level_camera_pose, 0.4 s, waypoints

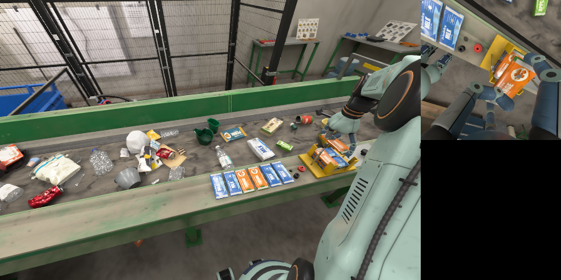R 497 469 444, 0 100 0, 97 0 23, 103, tips 0 28 99, 63 35 147, -69 38 145. Base. Camera 639, 0 71 70, 100 0 0
R624617361500600500597500523103t500500500i500500500m500500500 B500500500

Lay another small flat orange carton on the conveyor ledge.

R596618355499600501598501522088i494499502m505499502
